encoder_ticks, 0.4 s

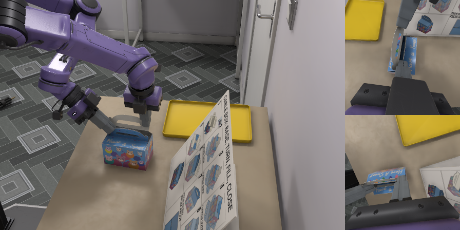R joints 109 2 37 69 -20 -53 145, 575 -15 143, 1 21 -98, 100 -10 -1, 0. L joints 62 21 80 110 -18 100 -119, 465 -18 108, 71 -6 -71, -13 -99 -4, 0. Torso joints 842. Base. Camera 761 -916 837, -10 80 -59, 99 12 0
3284,2066,2468,2836,1823,1444,3698,0,2749,2291,2962,3302,1838,3187,692,0,842,0,0,2048

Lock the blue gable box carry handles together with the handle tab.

3299,2085,2464,2859,1822,1448,3690,0,2780,2256,2939,3284,1842,3242,654,0,841,0,0,2048
